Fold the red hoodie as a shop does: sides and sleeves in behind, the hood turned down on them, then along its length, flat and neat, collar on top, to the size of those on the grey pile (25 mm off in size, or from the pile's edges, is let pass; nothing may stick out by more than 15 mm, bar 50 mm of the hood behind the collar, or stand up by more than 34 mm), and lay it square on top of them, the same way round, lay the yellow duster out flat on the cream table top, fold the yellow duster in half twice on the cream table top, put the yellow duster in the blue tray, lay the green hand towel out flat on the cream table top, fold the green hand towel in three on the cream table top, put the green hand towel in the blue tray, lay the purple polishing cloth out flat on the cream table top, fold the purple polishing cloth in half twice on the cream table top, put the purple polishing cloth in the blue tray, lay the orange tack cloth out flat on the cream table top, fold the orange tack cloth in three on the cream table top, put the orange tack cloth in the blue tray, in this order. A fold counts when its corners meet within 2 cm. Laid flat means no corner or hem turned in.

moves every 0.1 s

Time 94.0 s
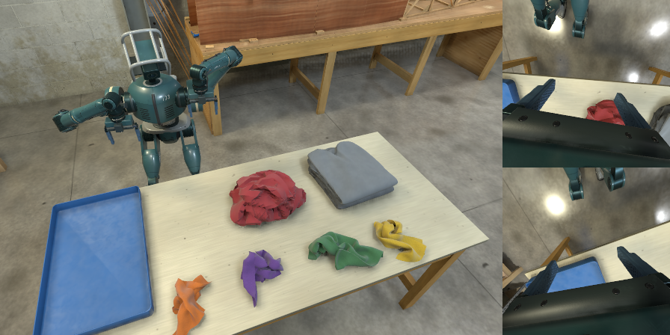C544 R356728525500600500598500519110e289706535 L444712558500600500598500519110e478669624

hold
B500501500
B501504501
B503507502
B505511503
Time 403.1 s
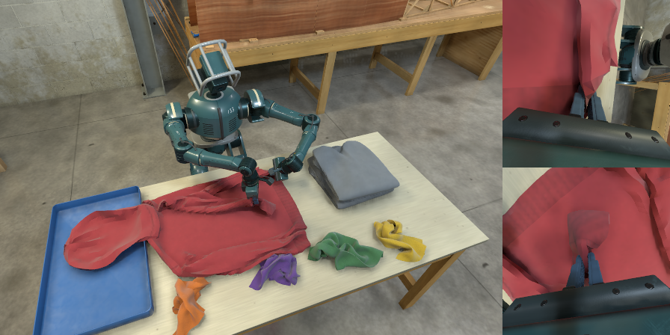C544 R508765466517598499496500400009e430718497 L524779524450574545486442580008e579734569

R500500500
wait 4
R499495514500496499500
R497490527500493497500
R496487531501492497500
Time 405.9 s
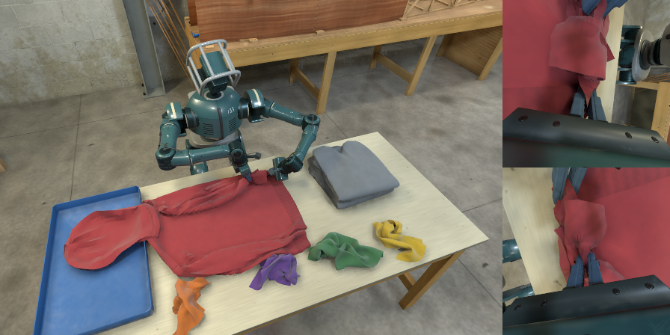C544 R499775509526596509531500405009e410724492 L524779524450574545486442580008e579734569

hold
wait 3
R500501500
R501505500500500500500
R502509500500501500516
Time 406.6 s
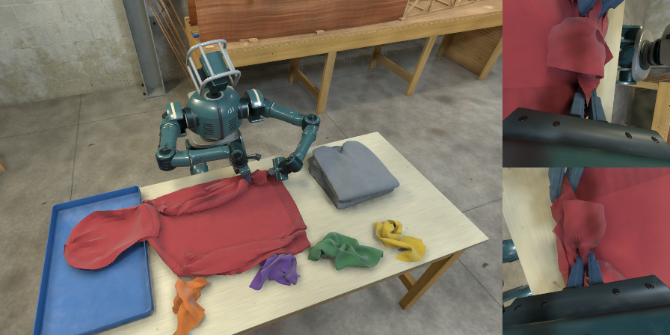C544 R499776509526596509531500405009e411724491 L523779524450574545486442580008e579734569

R501507500
hold
hold
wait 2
R500501501500500500516
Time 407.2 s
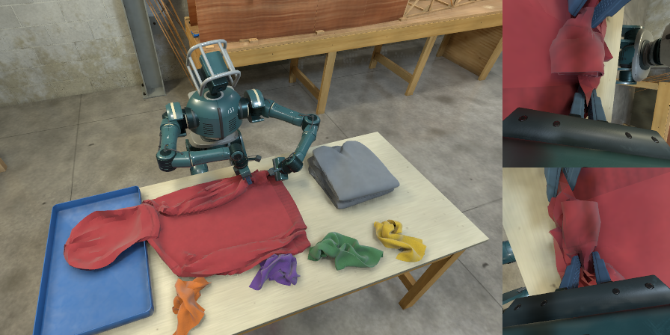C544 R499778509526596508530500405024e411725491 L523779524450574545486442580008e579734569

hold
hold
R500500500
hold
hold
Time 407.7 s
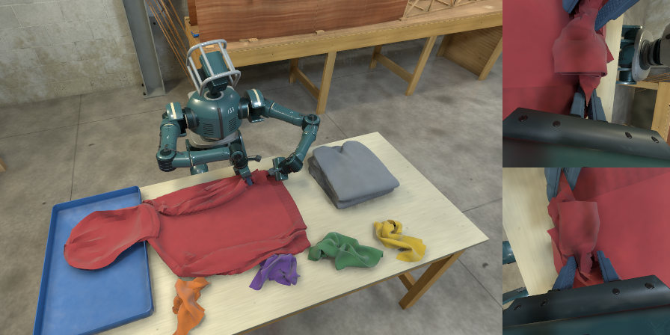C544 R499778509527596508530500405040e411725491 L523779524450574545486442580008e579734569

R500498500
R498488499
R496478499
R495473499
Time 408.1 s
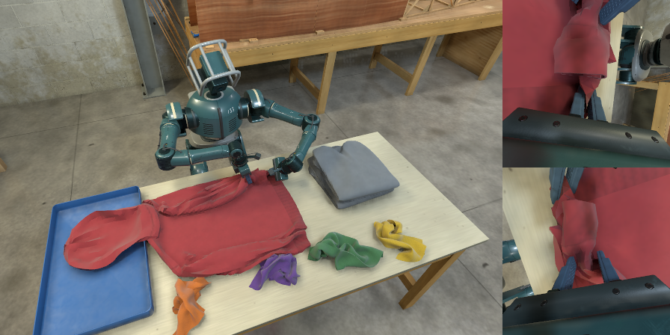C544 R499774509527596508530500405040e410723492 L524779524450574545486442580008e579734569

R495472499
R495471498
R493472496
R484475489499500501500
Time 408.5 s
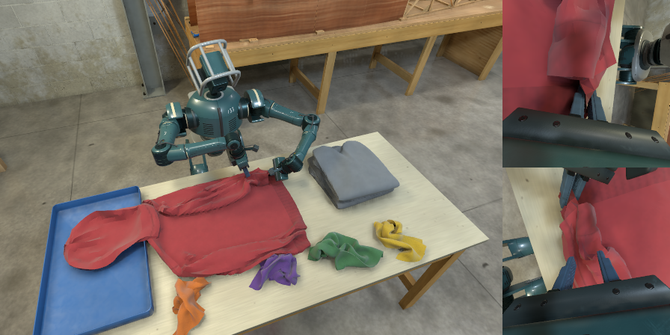C544 R496760508527596508530500405040e407717492 L524779524450574545486442580008e579734569

R474478481498500502500
R470479479497500503500
R470480479497500503500e477487504
R470480479497500503500
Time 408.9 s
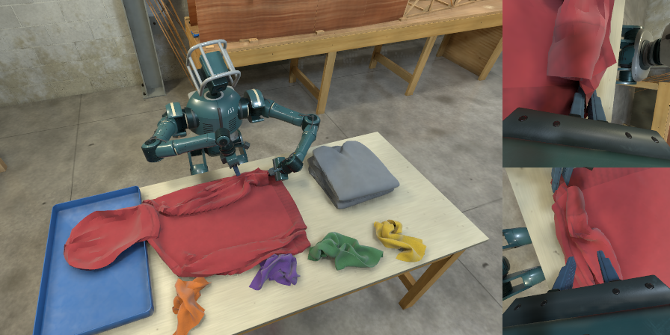C544 R483750499523597504530497405040e397712493 L524779524450574545486442580008e579734569

R471480478497500503500
R470480478497501503500
R470480479497501503500
R470480479497500503500
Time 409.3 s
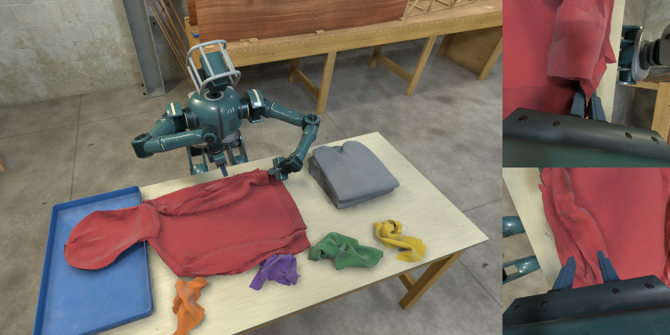C544 R470741489519598500530494405040e388708495 L524779524450574545486442580008e579734569

R473482480497500503500
R483489488
hold
hold
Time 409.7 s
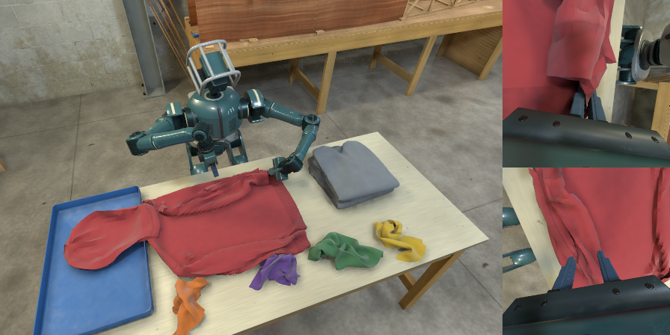C544 R463736484517598497530492405040e383707496 L524779524450574545486442580008e579734569

R501500500
L500500500500500500515
L500500500500500500512
hold
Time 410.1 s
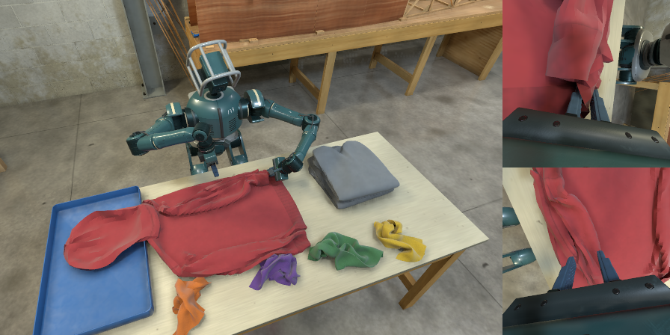C544 R463736484517599497530492405040e383707496 L524779524450574545486442580020e579734569

hold
hold
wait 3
L501500500
L506499500e501495501
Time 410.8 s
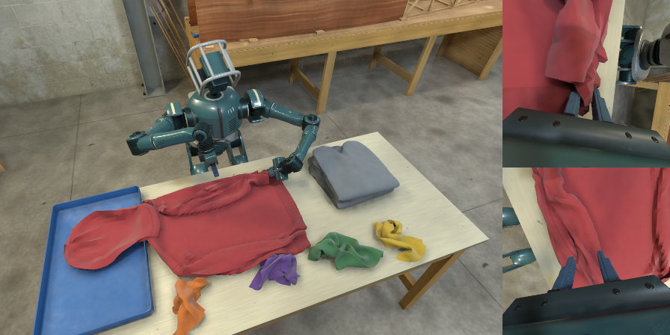C544 R463736484517599497530492405040e383707496 L524779524450574545486442580020e579734569

L512498500
L515497500
L515497500
L514497500
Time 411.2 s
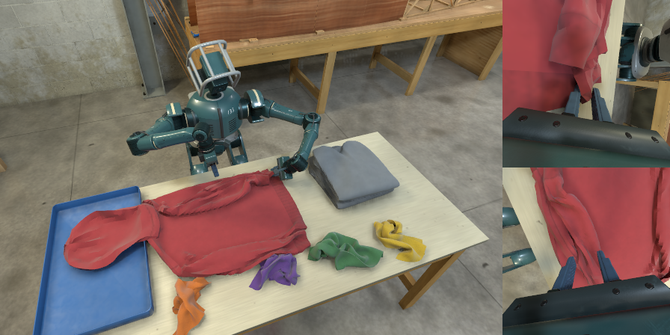C544 R463736484517599497530492405040e383707496 L530778524450574545486442580020e580733571

L514497500
L514497500
L514496500500500499520
L513488497496500495500
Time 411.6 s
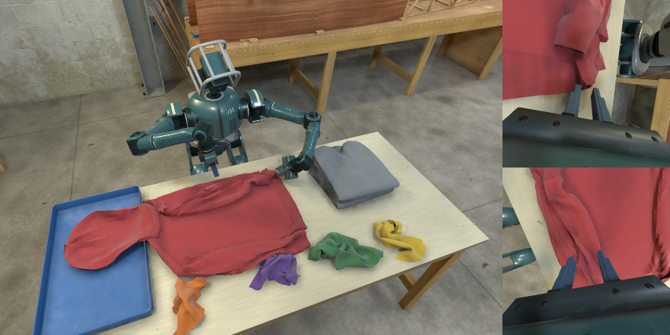C544 R463736484517599497530492405040e383707496 L536777524451574545486442580022e581732572

L511479494492500491500
L510474494490500489500
L510474493490501489500
L509475492490501489500
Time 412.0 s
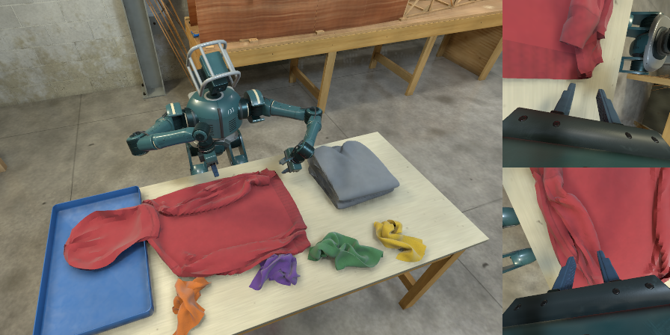C544 R463736484517599497530492405040e383707496 L541766521463586534478456587040e582726575

L509474492490500489500
L510474493491500490500
L510474493491500490500
L510473493490500489500e499482504
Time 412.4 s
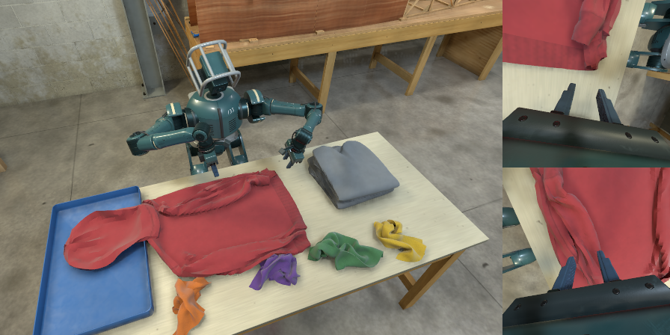C544 R463736484517599497530492405040e383707496 L545755518478595521472474592040e581719576

L509475494490500490500
L506485496494500494500e499487504
hold
hold
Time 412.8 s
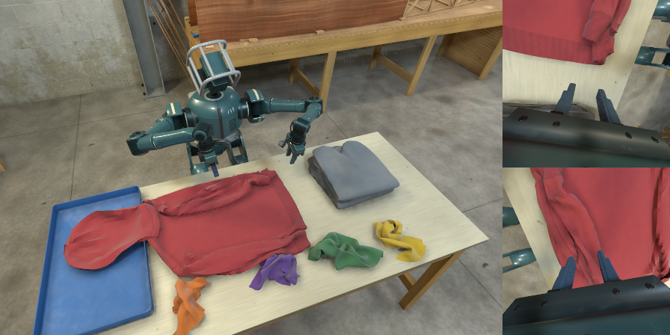C544 R463736484517599497530492405040e383707496 L548748516488599512470485594040e581714578

hold
B500499500
B502495500
B507488499
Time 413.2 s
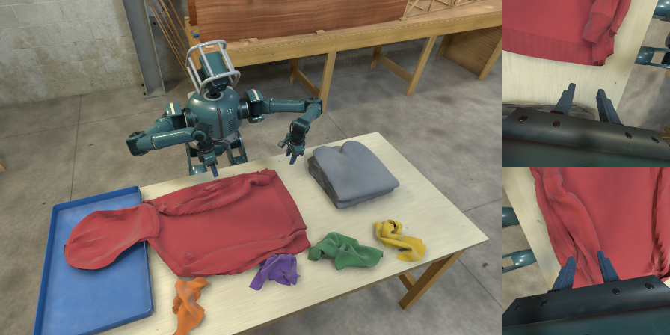C544 R462736483517599497530492405040e383707496 L547748515488599512470485594040e580714577

B511480498
L499500499 B514474497
B515471497
B516472498
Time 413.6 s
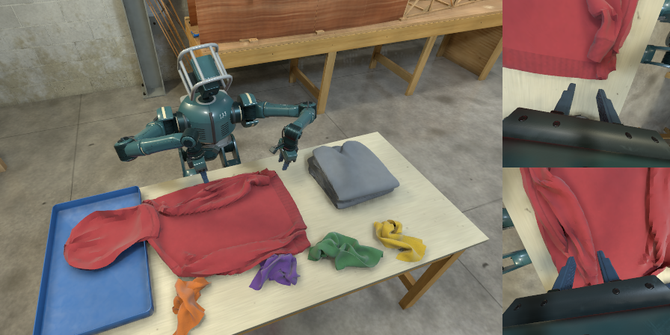C544 R451736473517599497529492405040e374707487 L537748505488599512471485595040e572714567

B514475498
B511479498
B507486499
hold
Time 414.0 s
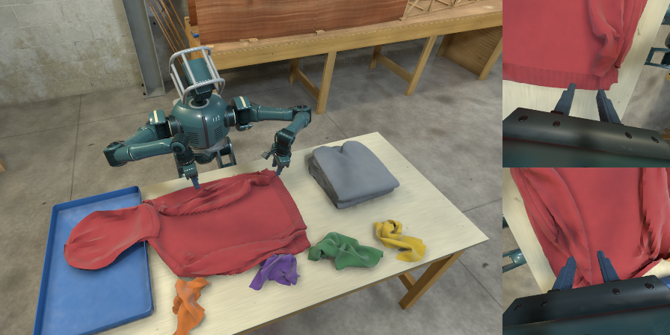C544 R444737466517598497528492404040e366707480 L530748497488599512472485595040e564714559

hold
hold
hold
hold
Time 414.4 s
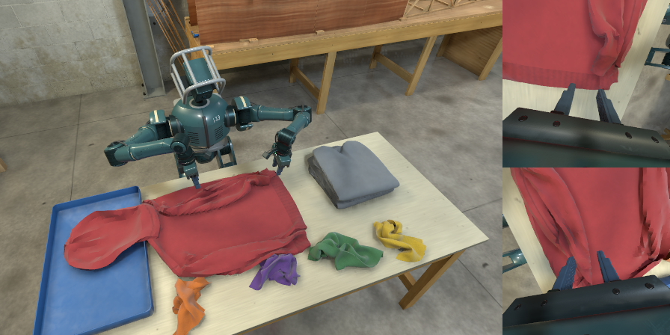C544 R445736466517599497528492404040e366707480 L530748498488599512472485595040e564714559

hold
R497504490500506499515 L503502489497493501505
R494508479500513498500 L506505478495486501500
R493510475500515498500 L506507475495484501500
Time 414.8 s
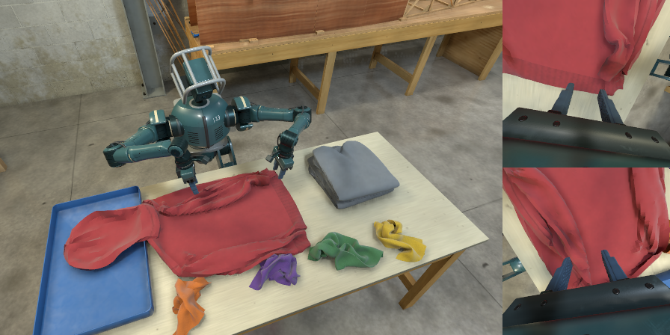C544 R444739461518598495516492402055e364708480 L532749492486599506459489591045e564714558

R494510475500515498500 L507507475494484501500
R494510476499516497500 L507506475493485501500
R494509477499515497500 L506506475493485501500
R493509476500515498500 L506505475494484502500
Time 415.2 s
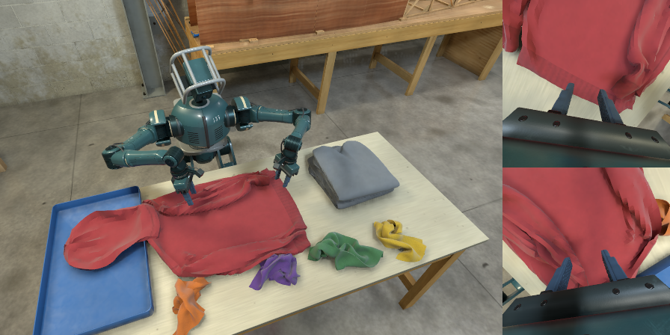C544 R441743450520597490493491401055e362711480 L535752481484598493439496579045e564716556

R493510475500515498500 L507505475494484502500
R494510476499515498500 L507506475494484501500
R493509477499515498500 L507506475494484501500
R493509477499515498500 L508506475494484501500
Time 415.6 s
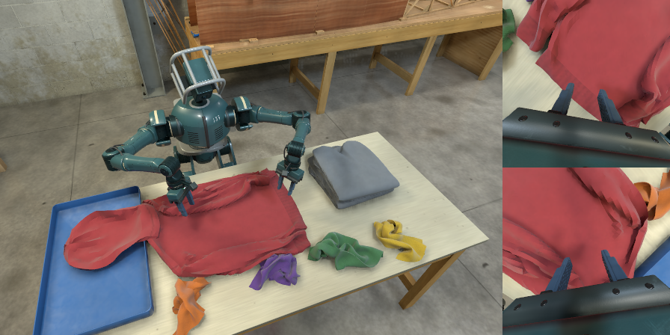C544 R438747439520597485469491405055e362713480 L539754470485597480421500561045e563717553

R493510476500515497500 L508506475494485501500
R493509477500515497500 L507506475493485501500e497499494
R493509477499515498500 L507505475493484501500
R493508477499515498500 L508504476494484501500
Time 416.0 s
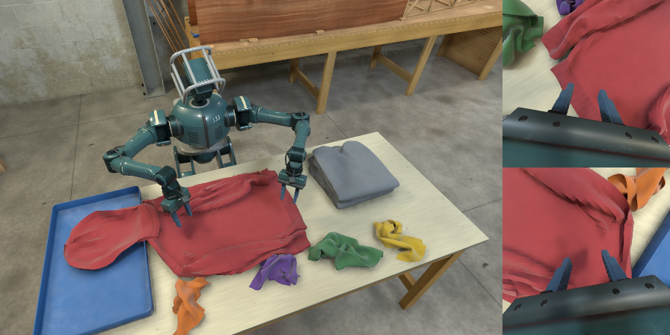C544 R435751429520596480448493415055e362715479 L542757459490594468409504540045e561717550

R493509477500515498500 L508505475494484501500
R493509476500515498500 L509505474494484501500
R493509477499515498500 L509505474494484501500
R493510477499515498500 L508506475494484501500
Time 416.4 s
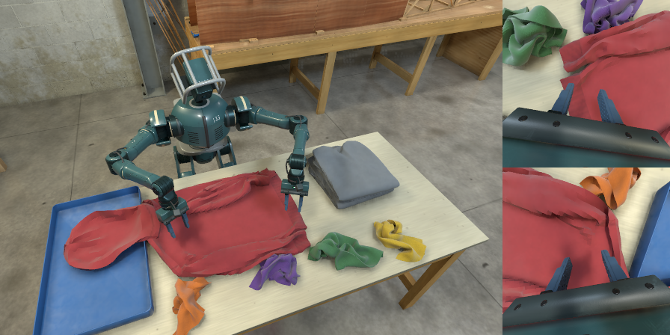C544 R432755418518595475429495430055e364717478 L546759447497591458401505516045e558719545

R494510477499515498500 L507506475493484501500
R494509478499515497500 L508505476493485501500
R493509478499515497500 L509505476494485501500
R493510477500515498500 L508505476494484501500
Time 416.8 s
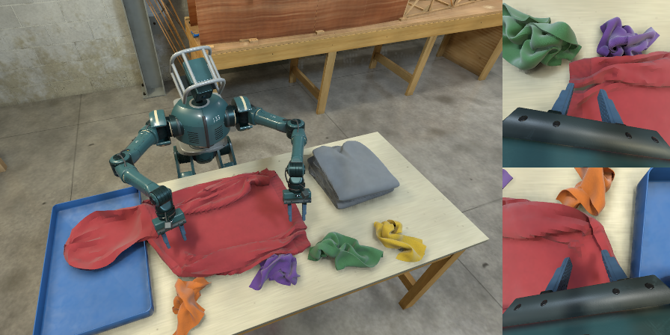C544 R429760408515594471415498448055e368719477 L550762436507587451400503492045e554720539

R493510476500515498500 L509505476494484501500
R492509476499515498500 L510505477494484501500
R492508478499514498500 L509504479494486501500
R495505487499508499500 L505502487496491500500
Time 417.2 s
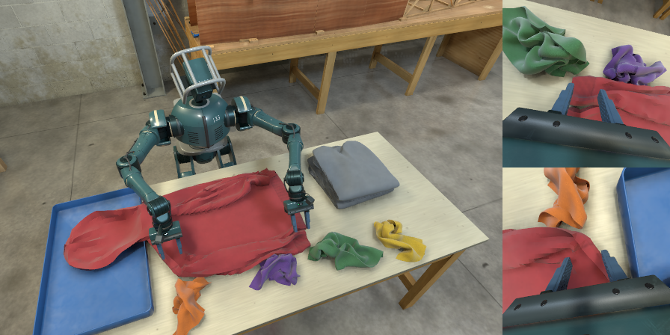C544 R426764398511594468405500467055e375721475 L554764427517582446405500470045e549722532

L502500496
hold
R500499500500500500500
hold
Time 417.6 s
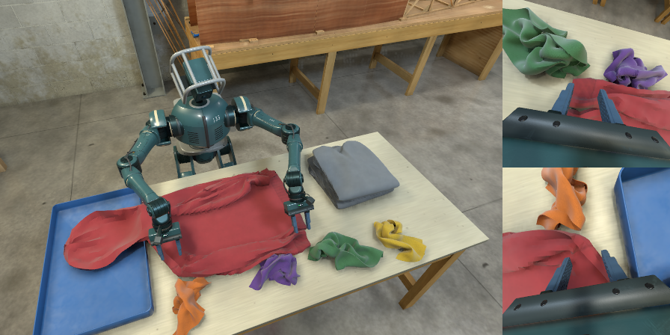C544 R426764397511594467405500468055e375721475 L554764427518582446405500468045e548722532

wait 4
L501500500
hold
hold
hold
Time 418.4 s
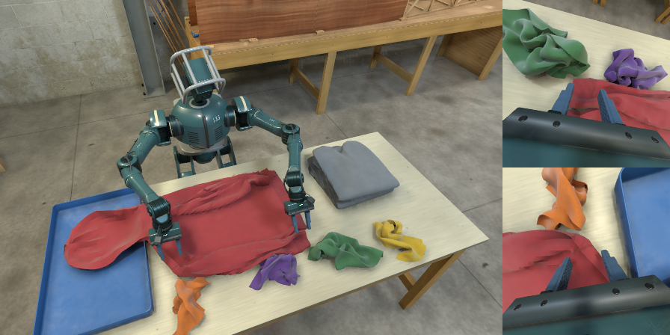C544 R426764398511594467405500468055e375721475 L555763427518582446405500468045e548722532

R501512498500500500504 L501512496
R502524496 L502524492
R502529495 L502530491
R501526496 L502527492500499500500
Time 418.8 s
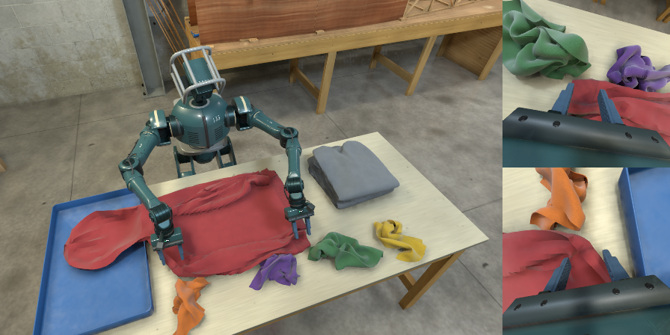C544 R427772396511594468405500468059e377725475 L555772424518582446405500468045e546726529

R501521498 L501521495
R501517499 L500516498
R500515499 L500513500
R500513499 L500513501
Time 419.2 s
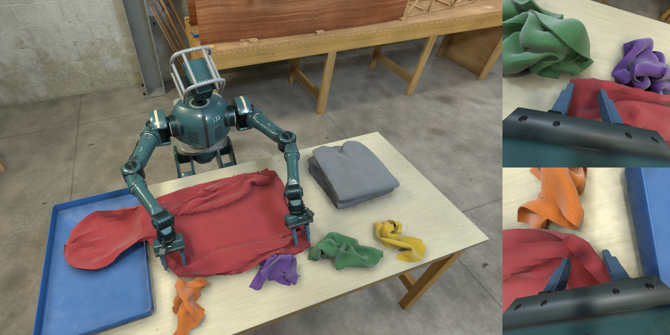C544 R427780395511594467405500468059e377729475 L556780423519582446405500468045e544730527

R500508500
L500502500
L500500500
hold
hold
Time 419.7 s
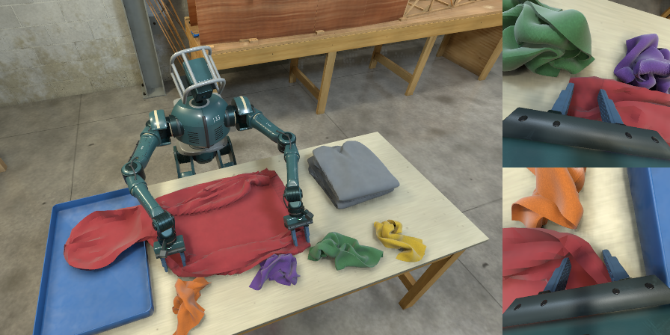C544 R427782395511594467405500468059e377730475 L556782423519582446405500468045e544731527

hold
R500501499 L500501500
R500502499 L501502499
R501503499 L501502498
R500503499 L500502498
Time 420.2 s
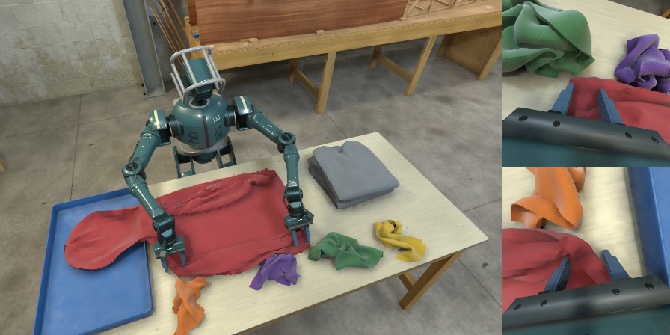C544 R427783395511594467405500468059e378730475 L556782422519582446405500468045e543731527

R500503499 L500503499
R500503499500501500486 L500503499500500500490
hold
R500503499500500500500
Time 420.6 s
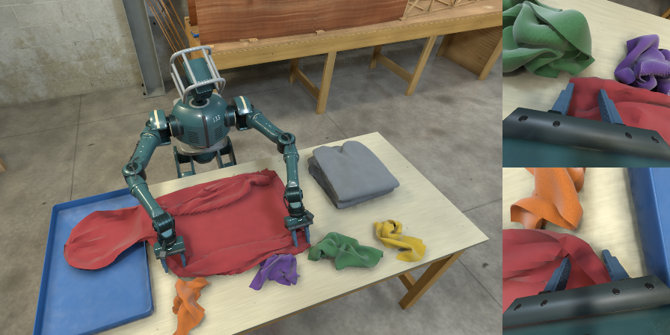C544 R427783395511594467405501469059e378730475 L556782422519582446405500468045e543732527

hold
L500503499
hold
R499503500500500501497 L501504499501500500497
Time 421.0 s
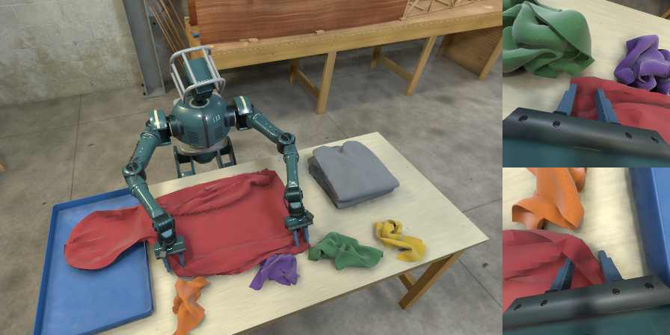C544 R427783395512594467405501468043e378730475 L556782422518582446405500468033e543732527

hold
R498504499
hold
R499504499501500501490 L500504500500500500490
